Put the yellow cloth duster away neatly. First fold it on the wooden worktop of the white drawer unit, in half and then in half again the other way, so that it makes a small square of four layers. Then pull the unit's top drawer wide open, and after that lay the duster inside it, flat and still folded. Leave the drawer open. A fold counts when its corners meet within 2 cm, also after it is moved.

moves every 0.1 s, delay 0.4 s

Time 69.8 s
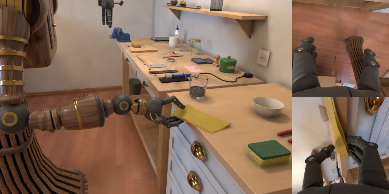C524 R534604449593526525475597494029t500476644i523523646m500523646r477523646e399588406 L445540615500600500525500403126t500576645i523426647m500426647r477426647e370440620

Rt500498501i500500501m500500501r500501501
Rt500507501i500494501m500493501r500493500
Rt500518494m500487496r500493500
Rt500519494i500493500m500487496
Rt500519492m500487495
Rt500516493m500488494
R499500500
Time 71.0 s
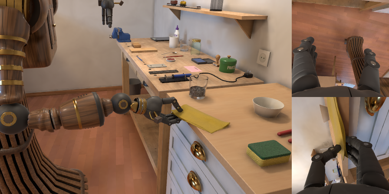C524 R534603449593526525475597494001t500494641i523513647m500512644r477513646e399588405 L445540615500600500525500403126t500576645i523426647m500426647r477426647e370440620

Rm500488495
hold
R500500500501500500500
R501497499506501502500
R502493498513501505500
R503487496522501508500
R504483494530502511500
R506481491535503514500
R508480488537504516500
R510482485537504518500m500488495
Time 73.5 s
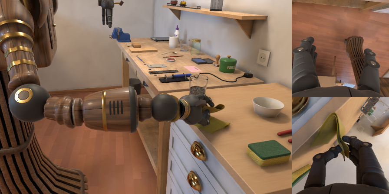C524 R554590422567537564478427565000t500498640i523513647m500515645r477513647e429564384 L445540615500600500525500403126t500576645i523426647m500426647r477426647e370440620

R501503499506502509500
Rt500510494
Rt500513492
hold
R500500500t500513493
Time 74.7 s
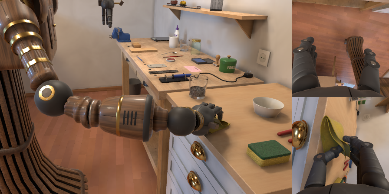C524 R557596419557539572524408531002t500499640i523516647m500519646r477517647e439564392 L445540615500600500525500403126t500576645i523426647m500426647r477426647e370440620

Rt500489503
Rt500493501
Rt500499499
Rt500505497
Rt500509495
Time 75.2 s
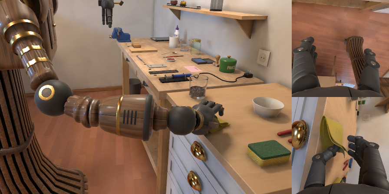C524 R557595419557539572524408531025t500488646i523528647m500530647r477528647e440564392 L445540615500600500525500403126t500576645i523426647m500426647r477426647e370440620

Rt500512494
Rt500511495
Rt500507498
Rt500500502
R500500500t500493505
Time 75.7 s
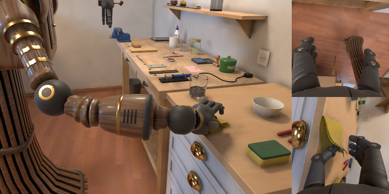C524 R557595419557539572524408531024t500489645i523531647m500531646r477531647e440564392 L445540615500600500525500403126t500576645i523426647m500426647r477426647e370440620

R498499499500501500500t500492504
R495499497t500490504
R491500494500503500500t500491502
R487500491500504500500t500494501
R485499490500505500500t500499500
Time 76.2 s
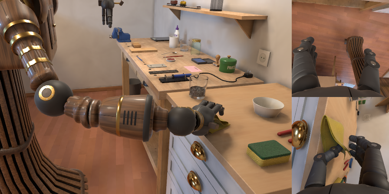C524 R557596419557539572524408531017t500497643i523531647m500531646r477531647e439564392 L445540615500600500525500403126t500576645i523426647m500426647r477426647e370440620

R484497491499507501500t500502499
R486493496497510504500t500503499
R490489501495512506500t500503499
R493486505494513507500
R496486507494513509500
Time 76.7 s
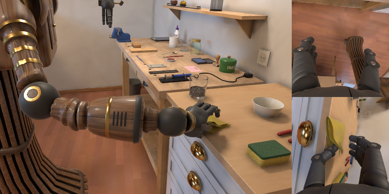C524 R552596415562540568527408529027t500487646i523531647m500531646r477531647e431563385 L445540615500600500525500403126t500576645i523426647m500426647r477426647e370440620

R499487507494512509500
R501487507494512510500
R503487507493512513500
R506487507492512516500
R509488506491510519500
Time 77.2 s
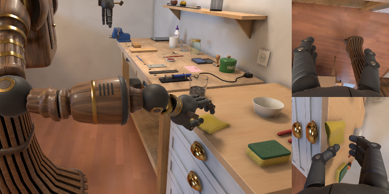C524 R547590416569553549544415530024t500490645i523531647m500531646r477531647e422555374 L445540615500600500525500403126t500576645i523426647m500426647r477426647e370440620

R511490506491507520500
R512493507492505521500
R513494507492505522500
R514493507492504523500
R513493508492504523500
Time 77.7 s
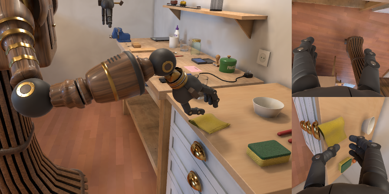C524 R549584419560576525570435529023t500490645i523531647m500531646r477531647e434561384 L445540615500600500525500403126t500576645i523426647m500426647r477426647e370440620

R512494508493504521500
R511495507494503519500
R508496505495502516500
R505497504497501511500
R502499502498501505500
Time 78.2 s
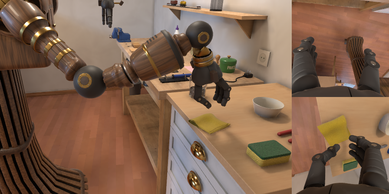C524 R556580422525596508592474528023t500490645i523531647m500531646r477531647e463558415 L445540615500600500525500403126t500576645i523426647m500426647r477426647e370440620

hold
R500500499500500500500
hold
hold
R499505502500506500500t500488500i500493500m500493500r500493500
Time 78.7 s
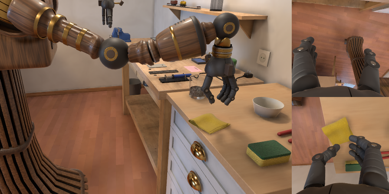C524 R559578425500600500597500526023t500490645i523531647m500531646r477531647e476542429 L445541615500600500525500403126t500576645i523426647m500426647r477426647e370440620

R497512503500513500500t500478500i500502500m500501500r500501500
R495521505500521500500t500478500m500503500r500503500
R495527506500527500500t500483500
R496527506500525500500
R497524504500518499500
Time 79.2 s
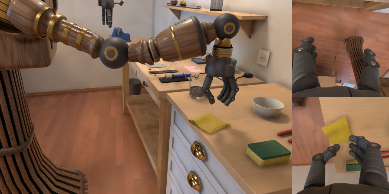C524 R559579425500600500598500522024t500489645i523530647m500530646r477530647e476542429 L445540615500600500525500403126t500576645i523426647m500426647r477426647e370440620

R498520502500510499500
R498516500
R499511500
R500507500
hold
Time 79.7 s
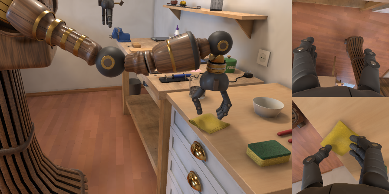C524 R557593428500600500598500481049t500467645i523532647m500533646r477533647e473550430 L445540615500600500525500403126t500576645i523426647m500426647r477426647e370440620

hold
Rt500498500
hold
hold
hold
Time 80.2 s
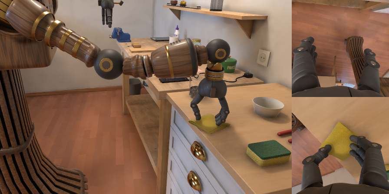C524 R557597428500600500597500478049t500466645i523533647m500533646r477533647e472551430 L445540615500600500525500403126t500576645i523426647m500426647r477426647e370440620

hold
R500501500t500498501
R500501500500500500500
R499502499500504500500
R498502498500508500500
R498501498500512500500
R498502497500516500500t500497501
R497502497500517499500
R497502497500517499500
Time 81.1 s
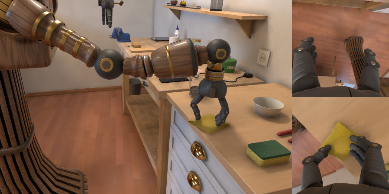C524 R557597428500600500596500474049t500466645i523533647m500533646r477533647e472551430 L445540615500600500525500403126t500576645i523426647m500426647r477426647e370440620

R497502497500518500500
R497502498500518500500t500498500
R497502498500518500500
R498502497500518500500
R498502497500518500500
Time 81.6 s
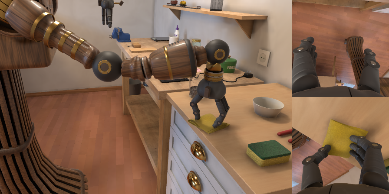C524 R555597426500600500584500446050t500465645i523533647m500533646r477533647e471553429 L445540615500600500525500403126t500576645i523426647m500426647r477426647e370440620

R497502497500518500500
R497502497499518500500
R498502497499517500500
R499502498500514500500
R499502498500510500500
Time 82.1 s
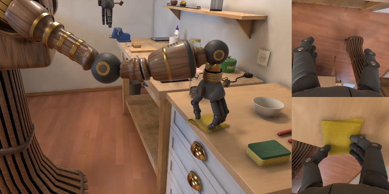C524 R554598424500600501561501421051t500465645i523533647m500533646r477533647e470554427 L445540615500600500525500403126t500576645i523426647m500426647r477426647e370440620

Rt500500501
hold
R500502500
Rt500501500
R501500500500499500500
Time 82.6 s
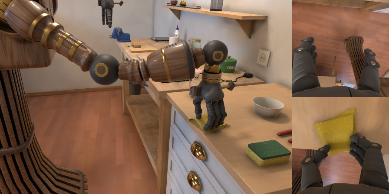C524 R553598423500600501539501408051t500464645i523533647m500533646r477533647e469554426 L445540615500600500525500403126t500576645i523426647m500426647r477426647e370440620

R501497501501496500500t500501500
R501495502501491501500t500501500
R501492503502483501500
R500491505503477501500
R499493505502474502500
R499496506502473502500
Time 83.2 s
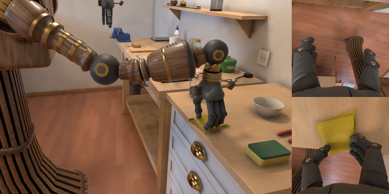C524 R553597424499600502543502410051t500465645i523533647m500533646r477533647e469554426 L445540615500600500525500403126t500576645i523426647m500426647r477426647e370440620

R498498506502473503500
R498498505502473503500
R499498505501473502500
R498499505501475502500
R499502504501482502500
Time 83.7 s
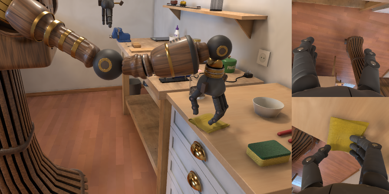C524 R553594426494600505579507439050t500465645i523533647m500533646r477533647e472551427 L445540615500600500525500403126t500576645i523426647m500426647r477426647e370440620

R500506502500490501500
R499507500500496500500
R499505500500499500500
R500503500
hold
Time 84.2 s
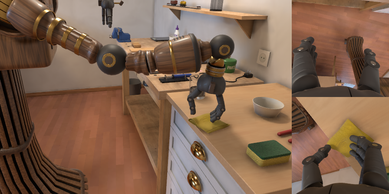C524 R552594429488599503597512477050t500465645i523533647m500533646r477533647e474547431 L445540615500600500525500403126t500576645i523426647m500426647r477426647e370440620

hold
hold
hold
R499501499
hold
R500501500
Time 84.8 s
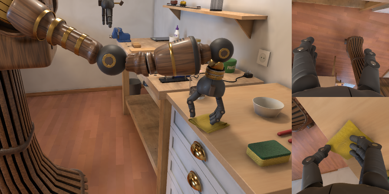C524 R552596429488599503597512479050t500465645i523533647m500533646r477533647e474548431 L445540615500600500525500403126t500576645i523426647m500426647r477426647e370440620

R500501500
R500501500
hold
Ri500501500
hold
hold
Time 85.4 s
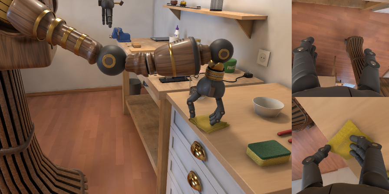C524 R552597429488599503597512479050t500465645i523532647m500533646r477533647e474548431 L445540615500600500525500403126t500576645i523426647m500426647r477426647e370440620

R500501500
R500502500
R500502500
R499502500
R499502500
hold
R500502500i500501500
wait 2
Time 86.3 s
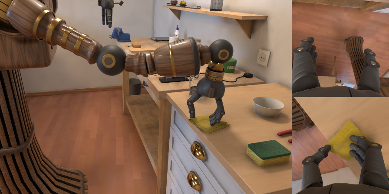C524 R552597429489599502597512479050t500465645i523533646m500533646r477533646e474548431 L445540615500600500525500403126t500576645i523426647m500426647r477426647e370440620

R499502500500502501500i500502501
R499503500500505501500
R499503500500509501500
R499503499500513501500m500501501
R499503499501515501500
R498503499501516501500i500503501
R498504498500516501500
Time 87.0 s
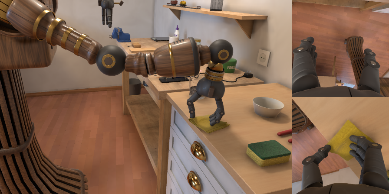C524 R552597429489599503596512474050t500465645i523532646m500533646r477533646e474548431 L445540615500600500525500403126t500576645i523426647m500426647r477426647e370440620

R498504498500516501500m500501500
R498504499500516501500
R498504499500517501500
R498504499500517501500i500504501
R498504499501516501500
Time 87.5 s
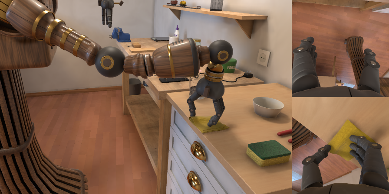C524 R552597429490599506585512449050t500465645i523532647m500533647r477534646e473549430 L445540615500600500525500403126t500576645i523426647m500426647r477426647e370440620

R498504499501516501500i500504500
R498504499500516501500m500501500r500499501
R498504499500516501500
R498504499501517501500
R498504499501515501500
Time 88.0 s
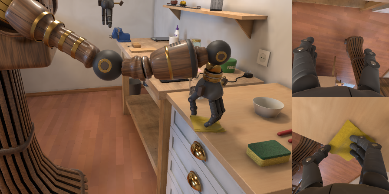C524 R552597429493599509566511426050t500465645i523533647m500533647r477534646e471551428 L445540615500600500525500403126t500576645i523426647m500426647r477426647e370440620

R498504500501511501500r500499500
R498504500501507501500r500499500
Ri500501501
Rr500499500
hold
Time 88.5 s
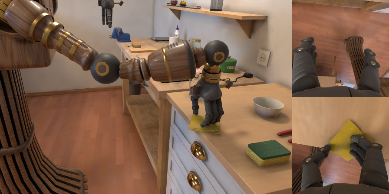C524 R552597429496599510543511410051t500465645i523534646m500533647r477533647e470554426 L445540615500600500525500403126t500576645i523426647m500426647r477426647e370440620

Ri500501500
R498504499
R496504499r500499500
R495502499500501501500
R496498499
R497493500497500499500
R498489501492500497500i500500501m500499500
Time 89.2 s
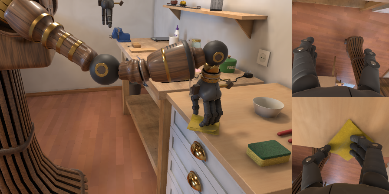C524 R551597429496599511539511409051t500465645i523534647m500533647r477533647e469554426 L445540615500600500525500403126t500576645i523426647m500426647r477426647e370440620

R498490501491500497500i500499500m500499500r500501500
R499494501495500498500
hold
hold
hold
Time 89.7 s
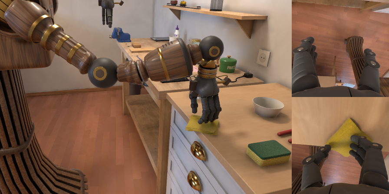C524 R550594429499600503539503408051t500465645i523535647m500533647r477532647e467557426 L445540615500600500525500403126t500576645i523426647m500426647r477426647e370440620

hold
hold
R500494500e500494500 L499495500e500495500
R500486499e500486500 L500486500e500486500
R499480499e500480500 L500480500e500480500
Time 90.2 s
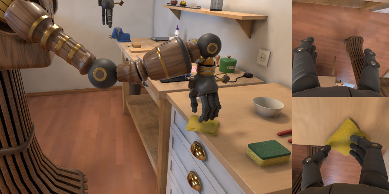C524 R550594429500600500539500408050t500465645i523534647m500533647r477533647e467558427 L445540615500600500525500403126t500576645i523426647m500426647r477426647e370440620

R499480500e500479500 L499479500e500479501
R499483500e500483500 L499483500e500483501
R500491500e500491500 L500491500e500491500
L500498500
hold
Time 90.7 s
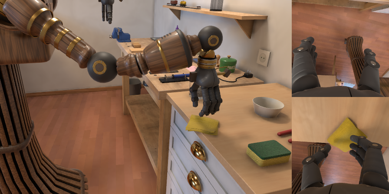C524 R550587429500600500539500408050t500465645i523534647m500533647r477533647e467553427 L445534615500600500525500403126t500576645i523426647m500426647r477426647e370435620

R500499500
hold
Rt500499500i500501500m500502500r500502500
R498500499500496499500t500498500i500502500m500503500
R496501499500490497500r500502500
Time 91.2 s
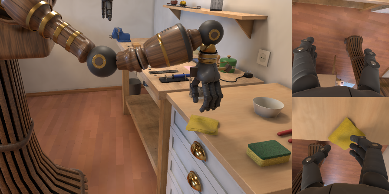C524 R550584429500600500539500408050t500465645i523534647m500533647r477533647e467548427 L445531615500600500525500403126t500576645i523426647m500426647r477426647e370431620

R493502497500480495500
R490503495500470492500r500501500
R487504495499465490500
R485504495497462489500
R486504495495461489500
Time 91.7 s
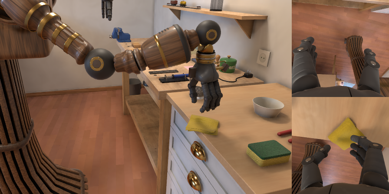C524 R549584429503600500549499413054t500464645i523535647m500535647r477535646e465550426 L445531615500600500525500403126t500576645i523426647m500426647r477426647e370431620

R486505495493461489500
R486505495490461488500
R486505495488462488500
R487505495487463489500
R487505495485463489500
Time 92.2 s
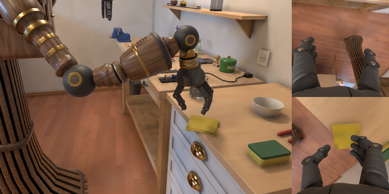C524 R542586426522597503592480466054t500463645i523535647m500536647r477535646e452560413 L445530615500600500525500403126t500576645i523426647m500426647r477426647e370431620

R486505495482464489500
R486505495480465489500
R486505495479465489500
R486505495477466490500
R487506495475468490500
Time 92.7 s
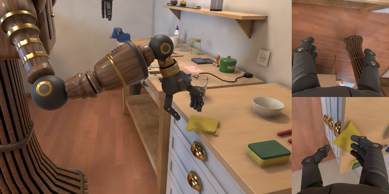C524 R535589423542591502582461541054t500463645i523535647m500536647r477535646e435563398 L445530615500600500525500403126t500576645i523426647m500426647r477426647e370431620

R487506496473469490500
R489511496470469490500
R492517496468469488500
R495525496466470486500
R497531496463471484500
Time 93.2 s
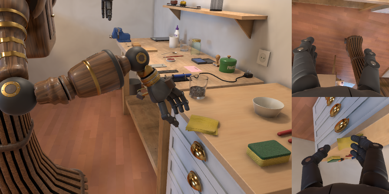C524 R528592420560580497530481594054t500463645i523535647m500536647r477535646e418560385 L445530615500600500525500403126t500576645i523426647m500426647r477426647e370431620

R499532497462475484500
R499530497464479485500
R499527498468483487500
R499521499475489490500
R500514499481493492500
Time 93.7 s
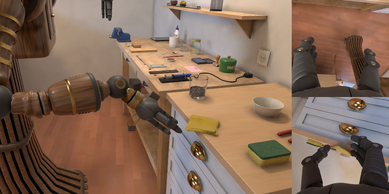C524 R525604418582557492478545587054t500463645i523535647m500536647r477535646e401565386 L445530615500600500525500403126t500576645i523426647m500426647r477426647e370431620

R501512498483494494500
R501512498484495494500
R500512498484495494500
R501512499485496494500
R504511500486497494500
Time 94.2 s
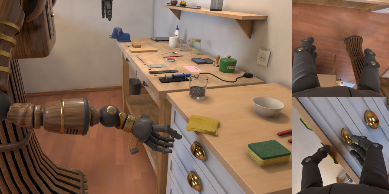C524 R525616417594534491474585546055t500463645i523535647m500536647r477535646e391574398 L445530615500600500525500403126t500576645i523426647m500426647r477426647e370431620

R506510501487497495500
R506510501487498495500
R508511501488498495500
R517511504491498495500
R525510506494499495500
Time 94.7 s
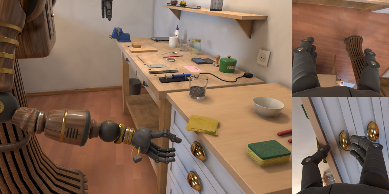C524 R527623416597521491481596518055t500463645i523535647m500536647r477535646e391578406 L445530615500600500525500403126t500576645i523426647m500426647r477426647e370431620

R527508507497500496500
R525505507
R521502506
R516500504
R511499503
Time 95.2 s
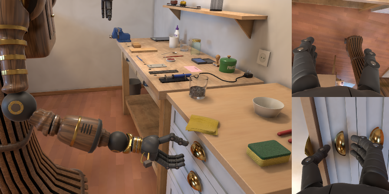C524 R536628418599510491490600501055t500463645i523535647m500536647r477535646e401582415 L445530615500600500525500403126t500576645i523426647m500426647r477426647e370431620

R507500502
R504500501
R501500500
hold
hold
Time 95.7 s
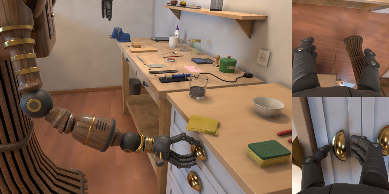C524 R545629421599509490491600501055t500463645i523535647m500536647r477535646e412583422 L445530615500600500525500403126t500576645i523426647m500426647r477426647e370431620

Rt500512500i500490500m500490500r500491500
Rt500515500i500492501m500492501r500493501
Rt500516499i500488499m500488499r500489499
Rt500516498i500488498m500488498r500489498
Rt500516497i500488497m500488497r500488498
Rt500517497i500489498m500489498r500490499
